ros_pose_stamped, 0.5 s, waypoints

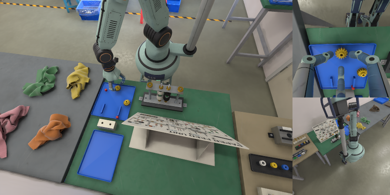R 213 -208 813, 0 0 -100, 52 85 0, 46, tips 0 -31 147, 27 15 146, -27 15 147. Base. Camera 626 71 1484, -47 -11 -88, -18 98 -3
pose: {position: {x: 0.2128, y: -0.2078, z: 0.8132}, orientation: {x: -0.269, y: -0.963, z: 0.000, w: 0.002}}
gripper: {position: 0.0461}
thumb: {thumb_x: 0.0000, thumb_y: -0.0311, thumb_z: 0.1468}
index: {index_x: 0.0267, index_y: 0.0151, index_z: 0.1461}
middle: {middle_x: -0.0273, middle_y: 0.0153, middle_z: 0.1466}
base: {forward: 0.0000, left: 0.0000, turn_left: 0.000}

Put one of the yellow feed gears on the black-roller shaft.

pose: {position: {x: 0.2148, y: -0.2083, z: 0.7779}, orientation: {x: -0.270, y: -0.963, z: 0.000, w: 0.002}}
gripper: {position: 0.0494}
thumb: {thumb_x: 0.0000, thumb_y: -0.0331, thumb_z: 0.1468}
index: {index_x: 0.0287, index_y: 0.0161, index_z: 0.1471}
middle: {middle_x: -0.0279, middle_y: 0.0158, middle_z: 0.1465}
base: {forward: 0.0001, left: -0.0001, turn_left: 0.000}
